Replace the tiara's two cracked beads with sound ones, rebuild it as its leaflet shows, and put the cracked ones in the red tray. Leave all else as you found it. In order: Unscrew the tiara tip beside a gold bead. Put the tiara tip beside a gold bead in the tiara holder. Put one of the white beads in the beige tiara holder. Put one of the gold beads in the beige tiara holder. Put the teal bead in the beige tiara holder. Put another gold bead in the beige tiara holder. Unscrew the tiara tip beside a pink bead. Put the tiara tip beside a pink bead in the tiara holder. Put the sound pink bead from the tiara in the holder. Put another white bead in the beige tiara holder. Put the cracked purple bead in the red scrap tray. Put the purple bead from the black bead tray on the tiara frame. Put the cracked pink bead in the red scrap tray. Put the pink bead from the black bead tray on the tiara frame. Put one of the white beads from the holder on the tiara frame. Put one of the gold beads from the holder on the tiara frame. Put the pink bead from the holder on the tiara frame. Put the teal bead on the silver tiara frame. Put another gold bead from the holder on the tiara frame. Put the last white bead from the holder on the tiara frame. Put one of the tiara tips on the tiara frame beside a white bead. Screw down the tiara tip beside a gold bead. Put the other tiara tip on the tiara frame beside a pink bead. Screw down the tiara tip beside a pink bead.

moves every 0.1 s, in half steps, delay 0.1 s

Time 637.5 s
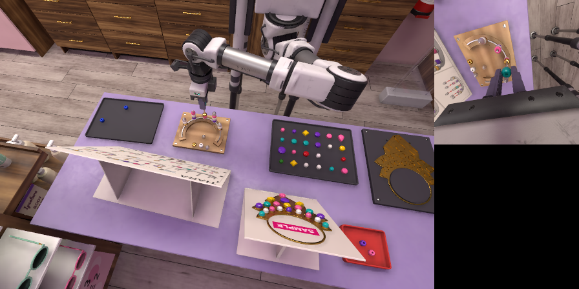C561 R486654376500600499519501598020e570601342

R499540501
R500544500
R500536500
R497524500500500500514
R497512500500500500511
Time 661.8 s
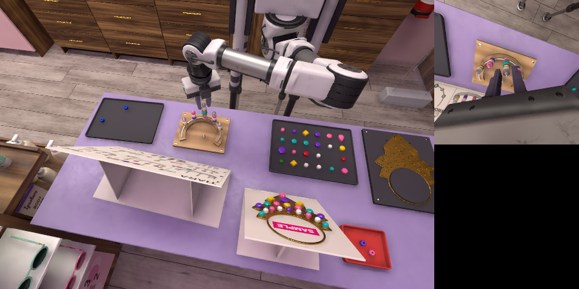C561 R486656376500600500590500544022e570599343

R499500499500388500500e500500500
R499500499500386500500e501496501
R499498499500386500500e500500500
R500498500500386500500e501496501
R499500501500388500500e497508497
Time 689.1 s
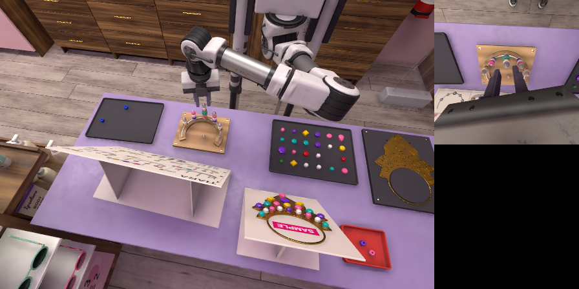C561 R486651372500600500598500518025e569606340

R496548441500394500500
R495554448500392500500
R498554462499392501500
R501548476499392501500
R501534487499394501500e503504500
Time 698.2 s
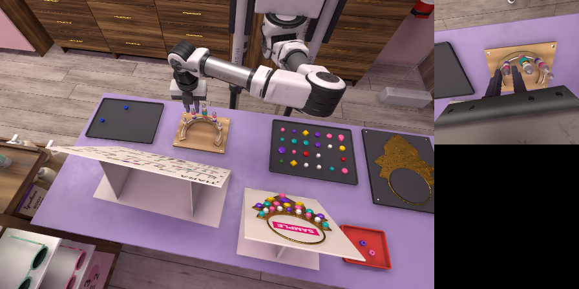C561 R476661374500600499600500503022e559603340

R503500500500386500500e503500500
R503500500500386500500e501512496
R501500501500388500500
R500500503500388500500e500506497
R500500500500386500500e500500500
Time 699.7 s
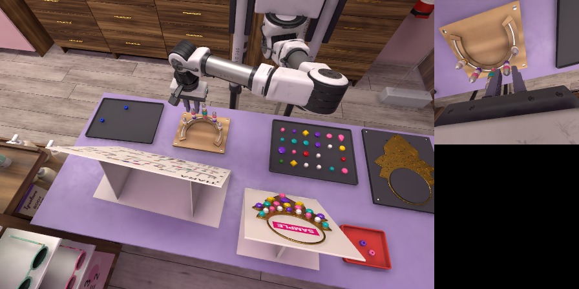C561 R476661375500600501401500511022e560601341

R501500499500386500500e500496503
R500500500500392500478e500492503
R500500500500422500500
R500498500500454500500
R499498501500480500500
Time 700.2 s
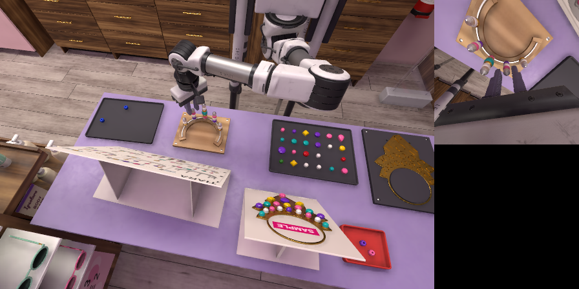C561 R476661375500600500426500433018e560598341

hold
hold
hold
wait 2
R500500500500544500500
R500500500500590500500e494540486
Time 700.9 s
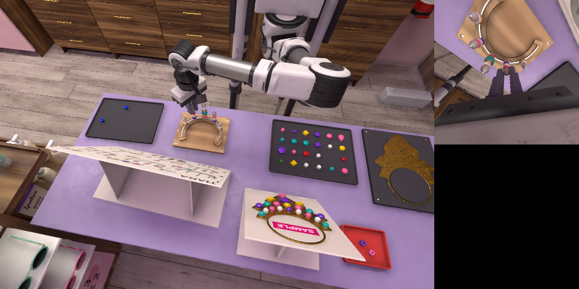C561 R476661375500600500428500430013e560597342

R500500500500612500500
R500500500500612500500
R500500500500614500500e493544487
R500500500500614500500
R500500500500614500500
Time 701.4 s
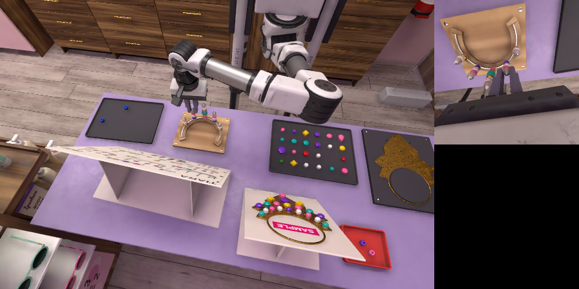C561 R476661375501600500402501520013e559607338

R500500500500612500500
R500502500500612500500e490540493
R500500500500614500500e499520496
R500502500500614500500e500502500
R500502500500614500500
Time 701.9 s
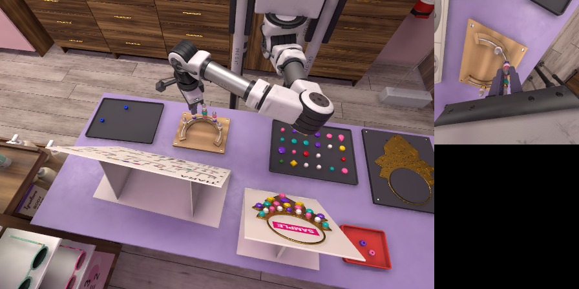C561 R476661375500600499464501593013e557616337

R500502500500614500500e500502500
R500502500501614499500e500498500
R500502500500612500500
R499502499500612500500e497502500
R499502499500614500500e499494501
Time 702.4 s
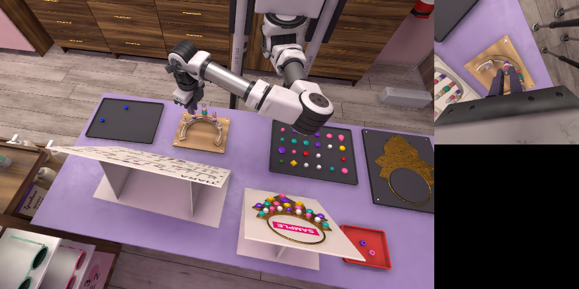C561 R476661375500600499559501581013e557616336

R500502500500614500500
R500500500500614500500e500500500
R500500500500614500500e501492501
R500500500500612500500
R500500500500612500500e501492501
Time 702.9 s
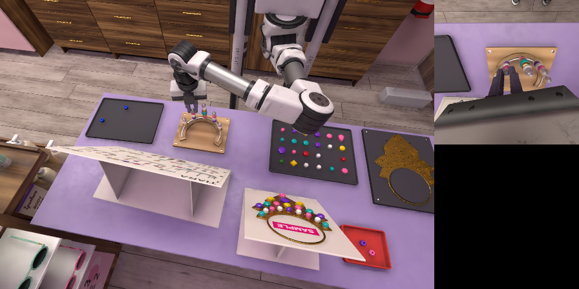C561 R476661374499600500600501494013e557616337

R500502500500614500500
R501502501500614500500e499508499
R500502500500614500500e503496500
R500502500500614500500
R500502500500614500500e497514497
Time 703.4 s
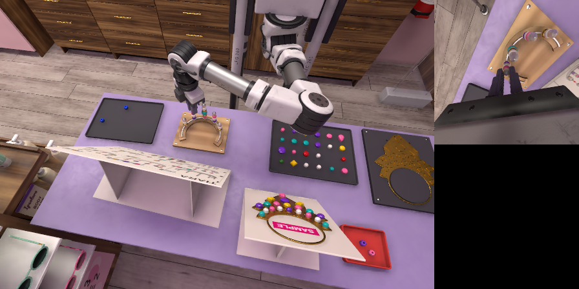C561 R476661375500600501549501413013e556616337

R500502500500608500515
R500502500500578500509
R500502500500546500500
R500502500500520500500
hold
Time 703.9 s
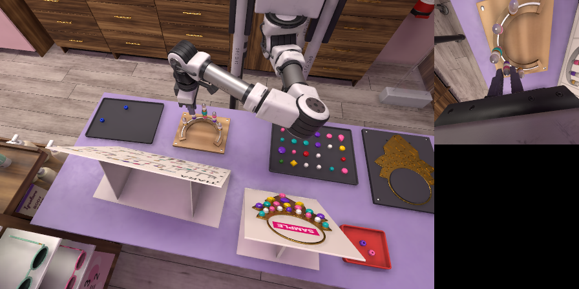C561 R475661375500600501483501402023e555620336

hold
hold
hold
R500498500500498500504
hold
R500500500500500500500
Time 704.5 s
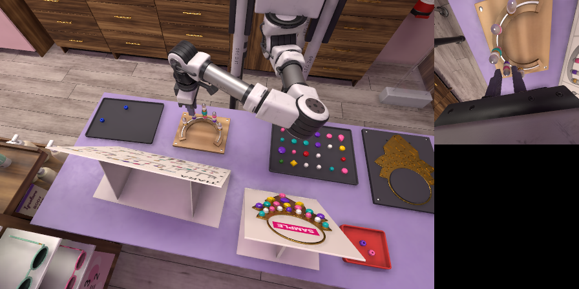C561 R475661375500600501482501402022e555620336

hold
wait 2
R500500500500456500500
R500500500500412500500
R500500500500388500500
R500500500500386500500
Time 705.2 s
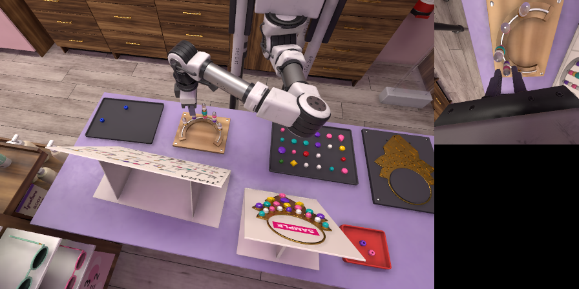C561 R475661375500600501511501401022e556618336

R500498500500386500500
R499498499500386500500
R500500497500386500500
R500500500500388500500
R501500501500388500500
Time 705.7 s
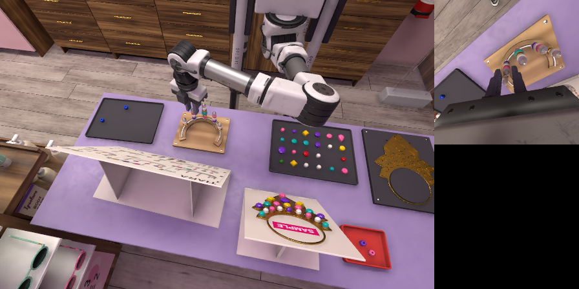C561 R476661374500600500590500456022e558608338

R501500501500388500500
R501500501500386500500e506476508
R499498501500386500500e503490503
R499500501500386500500e501494501
R499500499500386500500e501502499
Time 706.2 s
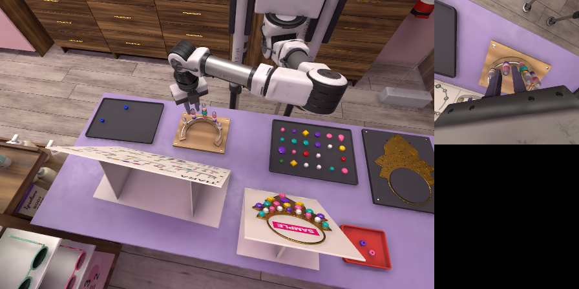C561 R476661375500600500586500551022e559601341

R500500500500388500500
R500498500499388501500e501504499
R500498500499386501500e503500500
R499500499500386500500e500516494
R499502499500386500500e500500500
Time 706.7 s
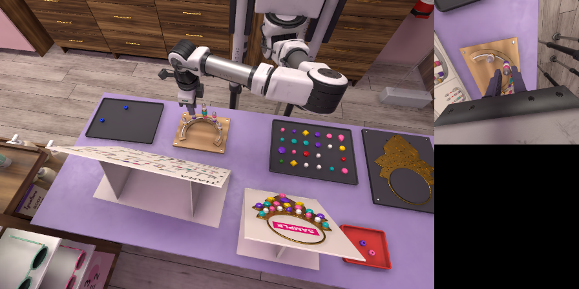C561 R476661375500600499504501600022e559601341

R500502500500388500500e499504499
R500500500500388500500e500498500
R500500500500386500500e501494501
R500500500500386500500e500500500
R500500500500386500500e500494503
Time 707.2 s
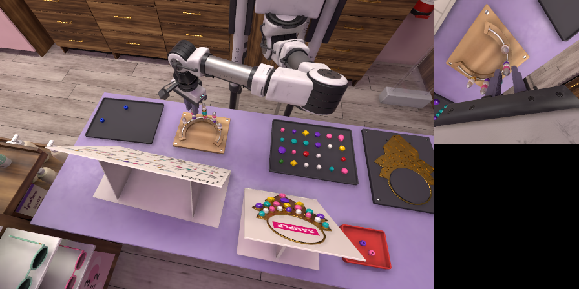C561 R476661375501600500418501557022e559601341

R500500500500386500500e499506499
R500500500500386500500e499496501
R499500501500388500500
R500500500500392500478
R501500499500420500500
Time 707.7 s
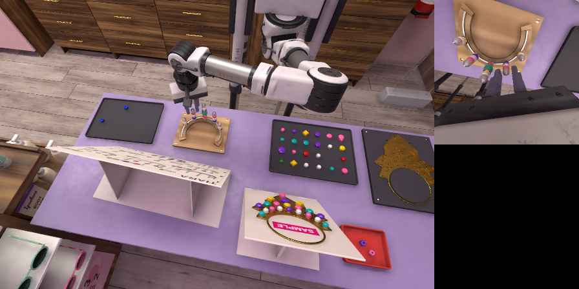C561 R475661375500600501407500462022e559599341

R501498499500454500500e503486506
R500500500500482500500
hold
hold
hold
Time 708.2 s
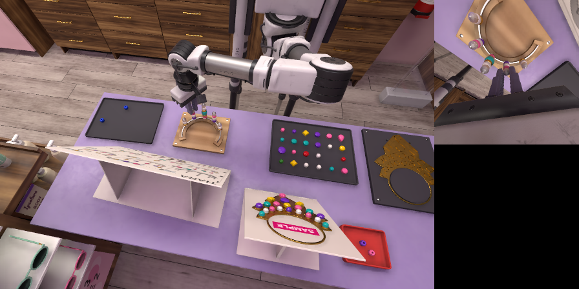C561 R475661375500600501429500429013e560594343

hold
R500500500500544500500
R500500500500588500500
R501500501500612500500
R500500503500614500500e494548483
R500500503500614500500
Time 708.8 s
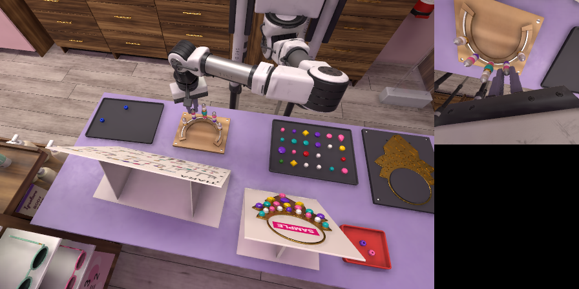C561 R476661375500600500402500481013e560599341

R499502501500612500500
R500502500500612500500
R500502500500614500500e491546489
R500502500503614500500
R501502501501614499500
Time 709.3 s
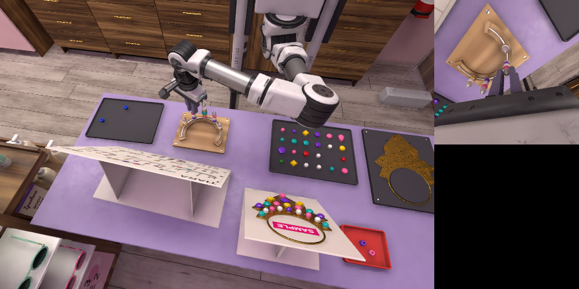C561 R476661375501600499431501572013e558610338

R501502501500612500500
R501502501500614500500e501506499
R500500500500614500500
R500500500501614499500
R500500500501612499500e503494500
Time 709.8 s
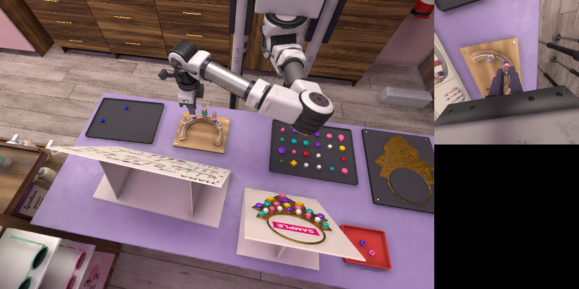C561 R476661375500600499523501597013e557616337

R500500500500612500500
R500500500500614500500e503496500
R500500500500614500500e501492501
R500500500500614500500
R500500500500614500500e499506499
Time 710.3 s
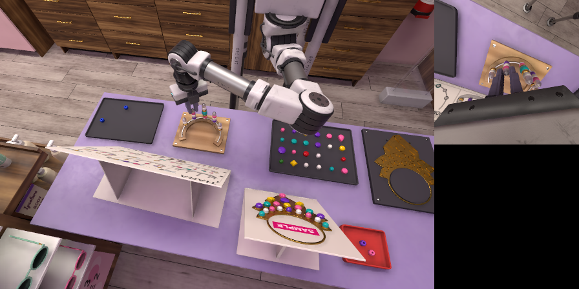C561 R476661375500600500594501534013e557616337

R500500500500614500500e501494501
R500500500500612500500
R500500500500612500500e499508499
R500498500500614500500e501492501
R500500500500614500500
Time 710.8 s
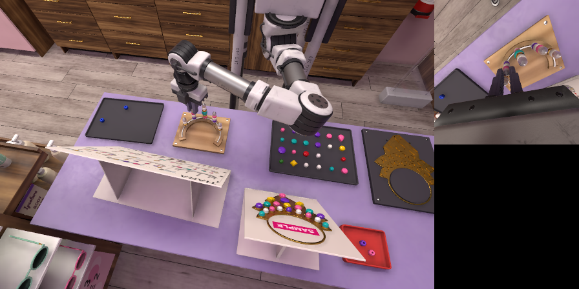C561 R476661375499600500579501439013e556617336

R501500501500614500500e499508499
R500500500500614500500e503496500
R500500500500608500515
R500500500500578500509
R499502501500546500500
